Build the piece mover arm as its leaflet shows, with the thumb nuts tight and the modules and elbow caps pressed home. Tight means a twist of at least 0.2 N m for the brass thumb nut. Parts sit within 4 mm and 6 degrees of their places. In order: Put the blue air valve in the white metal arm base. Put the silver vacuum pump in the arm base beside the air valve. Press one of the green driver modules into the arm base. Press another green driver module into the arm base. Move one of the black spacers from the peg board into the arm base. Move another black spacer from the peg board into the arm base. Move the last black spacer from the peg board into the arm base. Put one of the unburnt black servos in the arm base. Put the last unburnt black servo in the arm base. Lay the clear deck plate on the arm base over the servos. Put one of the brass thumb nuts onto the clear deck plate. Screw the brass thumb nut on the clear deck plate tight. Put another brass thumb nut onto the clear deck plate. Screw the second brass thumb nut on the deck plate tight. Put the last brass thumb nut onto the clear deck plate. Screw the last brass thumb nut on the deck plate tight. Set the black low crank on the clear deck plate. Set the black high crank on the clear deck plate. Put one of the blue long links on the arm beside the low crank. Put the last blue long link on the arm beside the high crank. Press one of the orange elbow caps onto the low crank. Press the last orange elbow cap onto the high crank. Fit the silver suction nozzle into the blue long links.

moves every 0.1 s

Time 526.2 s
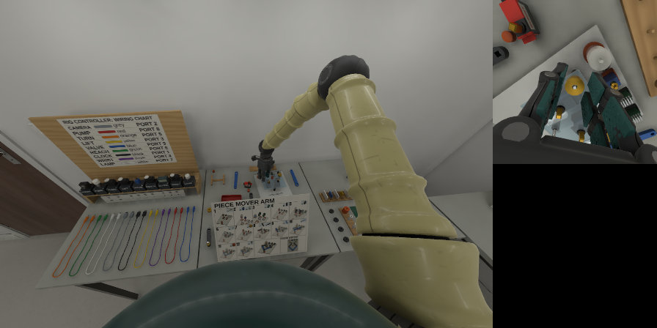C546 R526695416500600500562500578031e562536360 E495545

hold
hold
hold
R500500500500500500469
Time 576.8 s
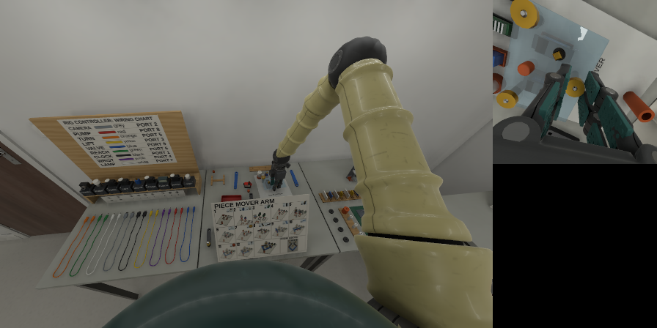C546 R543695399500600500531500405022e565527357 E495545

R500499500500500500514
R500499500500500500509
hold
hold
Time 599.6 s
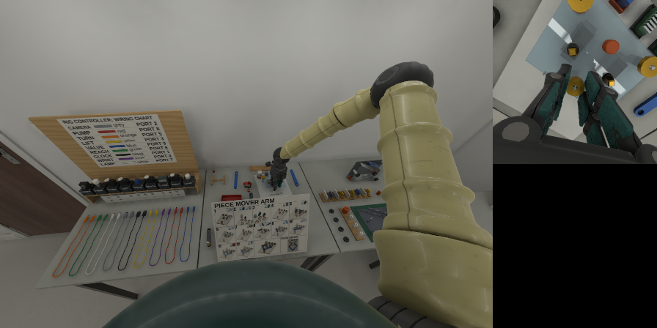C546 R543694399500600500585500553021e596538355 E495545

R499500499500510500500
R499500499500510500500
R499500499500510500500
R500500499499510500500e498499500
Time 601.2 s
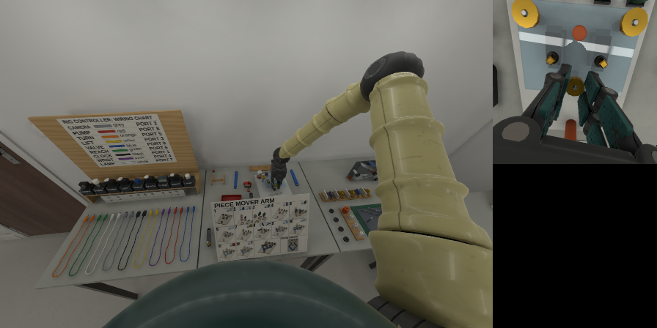C546 R543694399500600500600500496021e587533356 E495545

R499500500500510500500
R500500500500510500500
R500499500500511500500e497499501
R500499500500511500500
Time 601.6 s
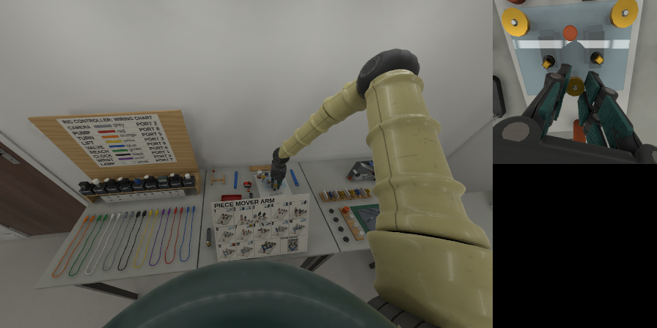C546 R543694399500600500598500481021e585533356 E495545

R500499500500511500500
R499499500500511500500
R499499500500511500500
R500499500500510500500
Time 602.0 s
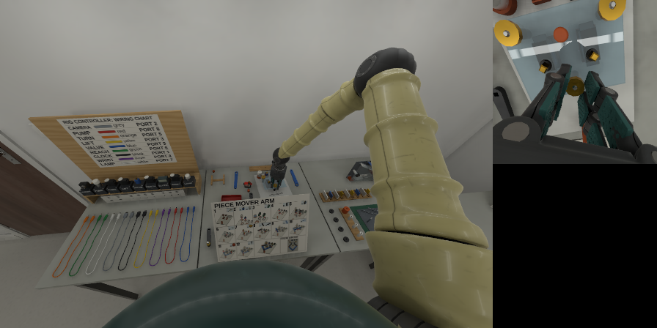C546 R543695399500600500594500466021e583532356 E495545

R500499500500510500500
R500499500500511500500
R500499500500508500500
hold
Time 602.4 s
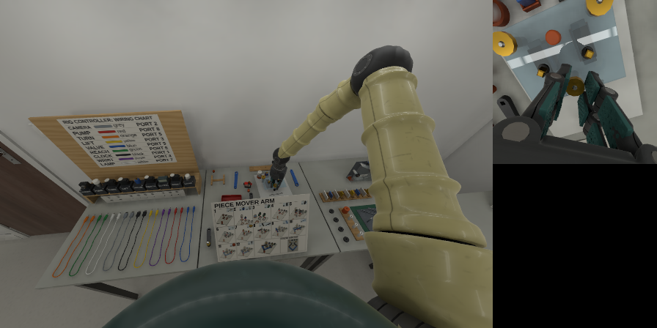C546 R543695399500600500589500455021e581531356 E495545

hold
R500499500500501500515
R500499500500501500509
hold
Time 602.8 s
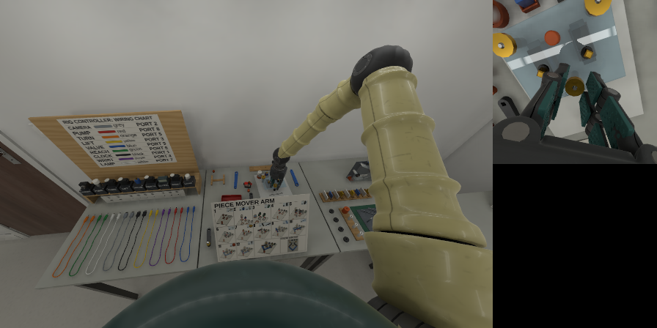C546 R543695399500600500589500454026e581531356 E495545

hold
hold
hold
R499496499
R498487499
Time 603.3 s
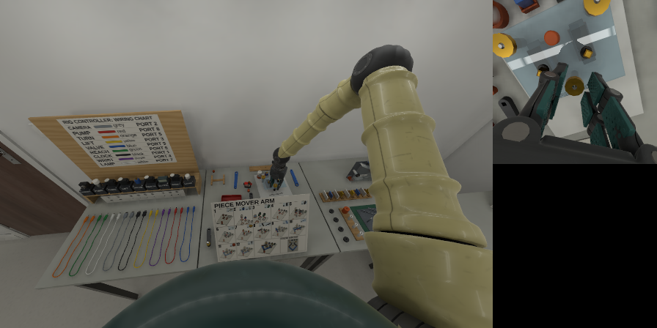C546 R543694399500600500588500453031e580530356 E495545

R492480498500499500500e501485494
R478479493500498500500
R467484490500496500504e480486498
R464493489500490499500
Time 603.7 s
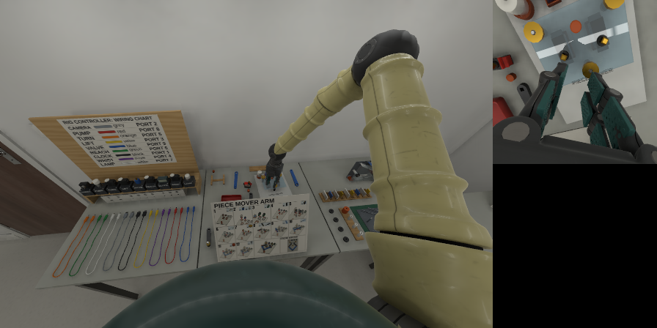C546 R534686397500600501590501456033e576523354 E495545

R467499490500484499500e482501503
R467501490500482500497
R468502490499483500500
R466502490499483500500
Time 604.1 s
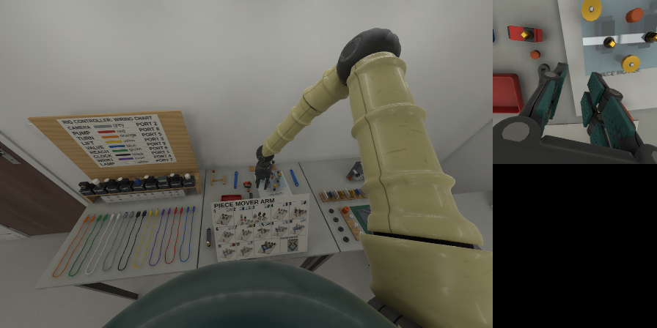C546 R520686392501600500598499480032e567524355 E495545

R467506491500483500500
R471514491500484501500e483514507
R479523493500487501500
R489530497500493500500e485524509
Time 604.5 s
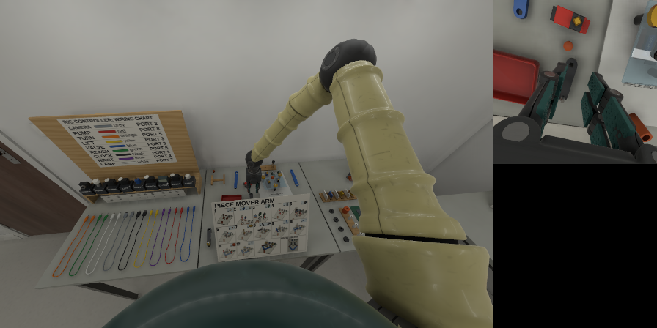C546 R509690389500600500600500502031e559529358 E495545

R495530499500498500504
R498522499
R499513498
R500508499
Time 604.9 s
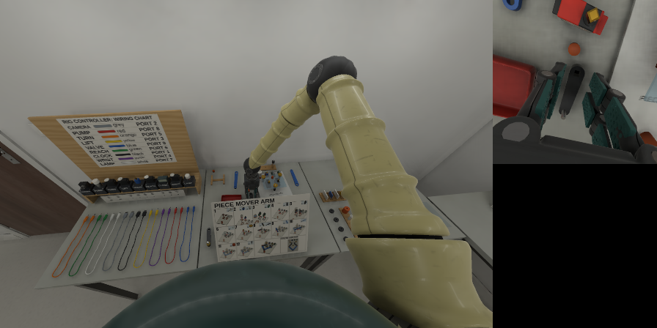C546 R507702388500600500600500506035e554537361 E495545

R500506500
R500505500500500500497
R500504499
R500503499
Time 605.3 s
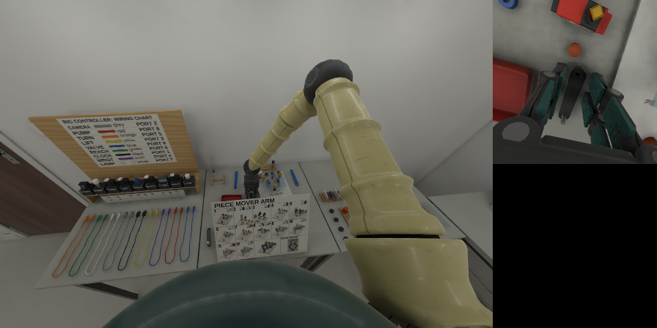C546 R507704387500600500600500506033e553539361 E495545

hold
hold
hold
R500500500
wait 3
R499500499
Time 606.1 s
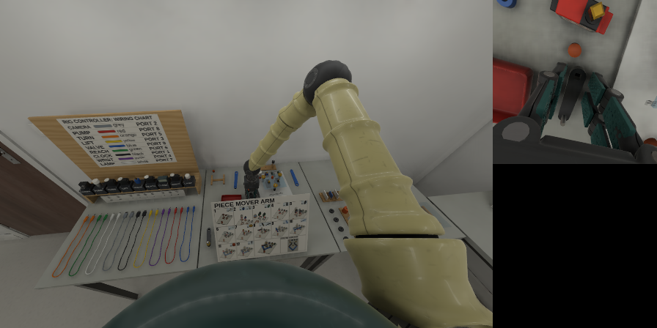C546 R507705388500600500600500506032e553539361 E495545

R499501499501501500500
R500502500
R499502500
R499502500
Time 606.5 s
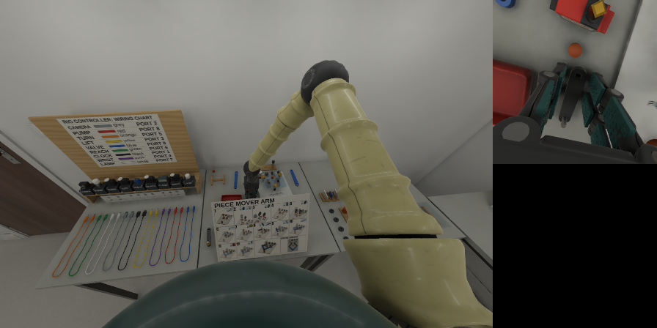C546 R507705387500600501600500505032e552539361 E495545

R500502500
R500502500
hold
R500501500
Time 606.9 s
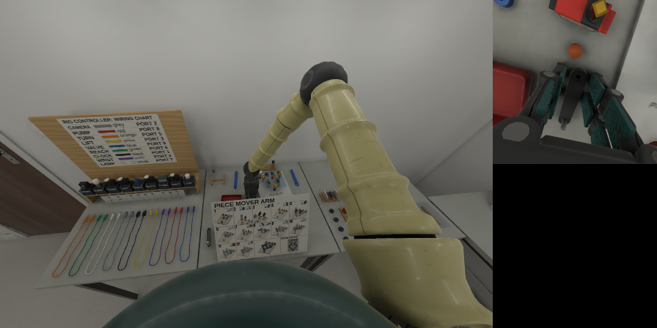C546 R506706387500600501600500505032e551540362 E495545

R500502500e505504501
R500503499
R500502499
R500500500
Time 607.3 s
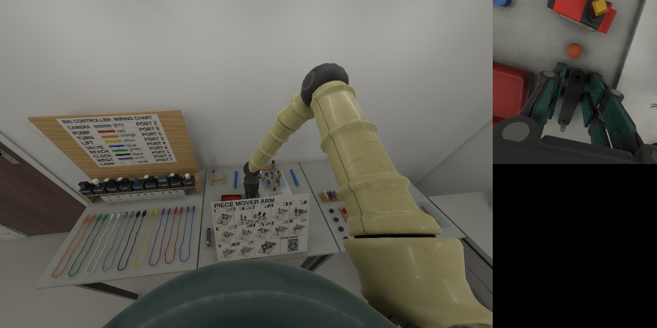C546 R506707387500600501600500505032e552541362 E495545

hold
hold
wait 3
R499499499
R500498499500500500467
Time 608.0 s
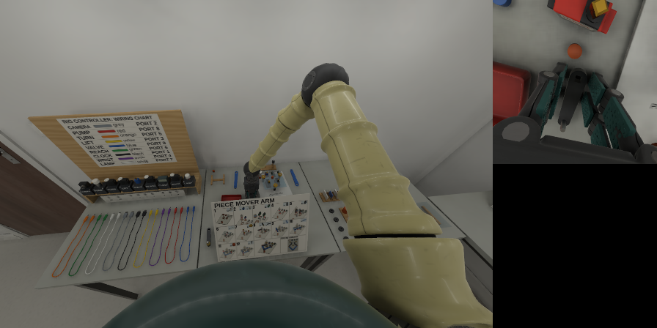C546 R506707387500600500600500505032e552541362 E495545

hold
hold
hold
hold
hold
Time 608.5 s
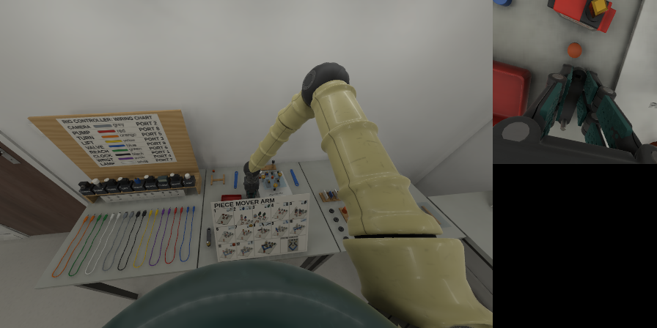C546 R507707387500600500600500505018e552541362 E495545

R500490500
R500478501
R499466501500502500500
R499460501499505500500e516472490
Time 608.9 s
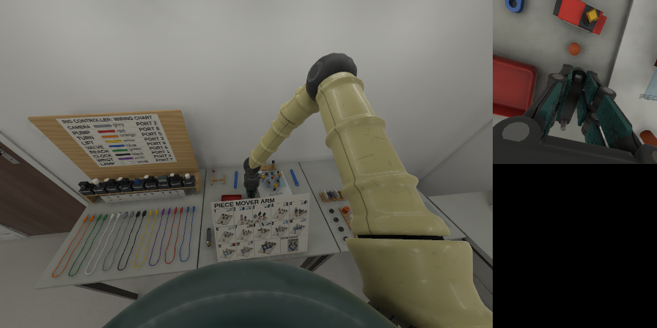C546 R506698388500600501600500503018e554533360 E495545

R503463503499511500500
R507471505499516500500e515479492
R514482509499518500500
R521492513500518500500
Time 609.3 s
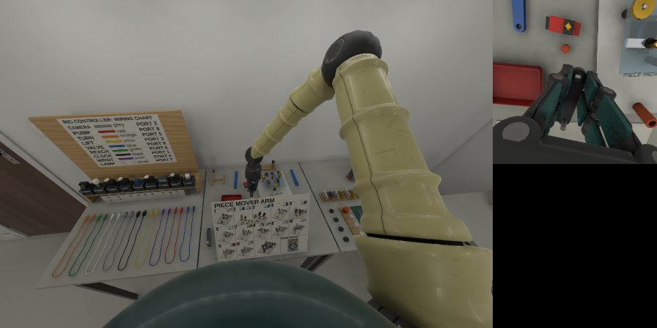C546 R510685390500600500598500482018e561524356 E495545

R525498515500517500500
R526499515500518500500
R526500515500518500500e517503499
R525500515500517500500
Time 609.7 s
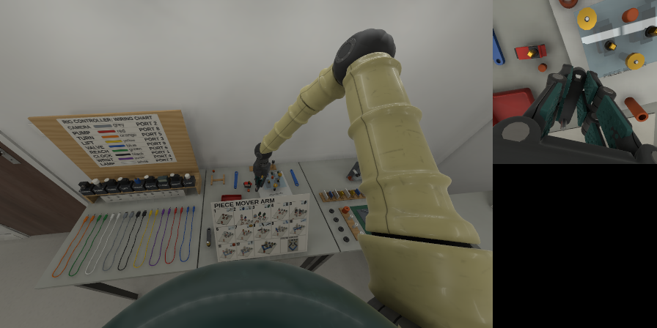C546 R519685396500600500591500459018e567524355 E495545

R525501514500512500500
R524502513500507500500
R517505509
R510508505500501499500
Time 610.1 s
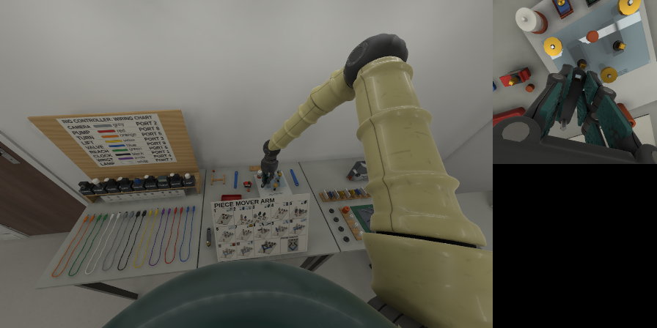C546 R530686403499600499584500445018e574526356 E495545

R505507503
R501503502
R500502500
R500502499
